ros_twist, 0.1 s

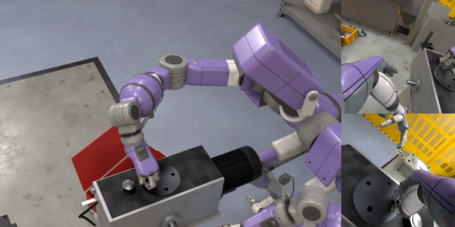R 654 -47 642, 1 -1 -100, -12 99 -1, 9, tips 16 35 125, 24 58 126, 6 59 125, -10 42 57. L 489 177 676, 7 -74 -67, -91 -33 27, 96, tips 15 12 123, 21 -106 124, 4 -106 125, -13 -107 122. Camera 959 648 1690, -33 -62 -71, -90 43 4

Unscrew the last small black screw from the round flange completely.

right_twist: {linear: {x: 0.000, y: -0.004, z: 0.000}, angular: {x: 0.01, y: -0.04, z: -0.21}}
right_gripper: {position: 0.009}
right_thumb: {thumb_x: 0.000, thumb_y: -0.030, thumb_z: 0.001}
right_index: {index_x: 0.000, index_y: 0.031, index_z: 0.001}
right_middle: {middle_x: 0.000, middle_y: 0.010, middle_z: 0.010}
right_ring: {ring_x: 0.000, ring_y: 0.012, ring_z: -0.013}
left_twist: {linear: {x: 0.000, y: 0.000, z: 0.000}, angular: {x: 0.00, y: 0.00, z: 0.00}}
left_gripper: {position: 0.096}
left_thumb: {thumb_x: 0.000, thumb_y: 0.000, thumb_z: 0.000}
left_index: {index_x: 0.000, index_y: 0.000, index_z: 0.000}
left_middle: {middle_x: 0.000, middle_y: 0.000, middle_z: 0.000}
left_ring: {ring_x: 0.000, ring_y: 0.000, ring_z: 0.000}
